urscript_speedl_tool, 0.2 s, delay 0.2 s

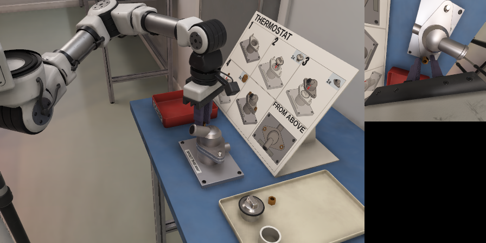R 54 482 669, -1 100 -1, -59 -1 -81, 24. Camera 568, 0 58 81, 100 0 0

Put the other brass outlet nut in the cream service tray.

speedl(in_tool([0.004, 0.001, 0.000, 0.00, 0.00, 0.39]), a=5)
rq_move(198)
